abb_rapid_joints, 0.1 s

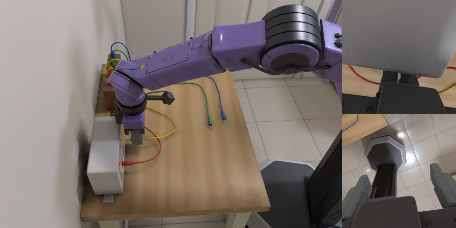R joints 170 50 47 113 2 -122 90, 360 -224 371, 0 0 -100, 0 -100 0, 94. L joints 116 11 15 61 -4 -67 41, 634 260 41, 0 0 -100, 23 -97 0, 10. Torso joints 754. Base. Camera 458 742 693, 11 -66 -74, -99 -17 0
T_ROB_R: MoveAbsJ [169.8,49.8,47.2,112.7,1.9,-122.4,90.1], vmax, fine, tool0;
T_ROB_R: g_MoveTo 94.0;
T_ROB_L: MoveAbsJ [115.7,11.4,15.4,61.4,-3.9,-67.4,40.6], vmax, fine, tool0;
T_ROB_L: g_MoveTo 9.6;
Set_torso [753.7];
Set_base [0.0,0.0,0.0];

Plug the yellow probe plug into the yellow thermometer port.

T_ROB_L: MoveAbsJ [114.4,11.4,15.7,59.0,-3.3,-68.8,40.4], vmax, fine, tool0;
T_ROB_L: g_MoveTo 0.0;
Set_base [0.1,0.0,0.0];
